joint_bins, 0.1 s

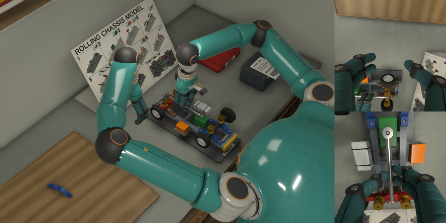R joints 114 48 -67 102 99 -97 -14, 468 -49 109, 0 0 -100, -6 100 0, 5, tips 0 -11 146, 12 11 147, -12 11 147. L joints 132 61 -88 89 -67 93 58, 531 151 183, 0 0 -100, 100 5 0, 52, tips 0 35 146, 12 -34 147, -12 -34 147. Torso joints 403. Base. Camera -257 808 1315, 46 -49 -74, -73 -68 -1

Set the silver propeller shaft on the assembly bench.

128 128 128 128 128 128 128 0 128 134 125 128 124 126 128 124 126 128 128 128 128 128 128 128 105 128 128 128 128 128 128 128 128 128 128 128 128 128
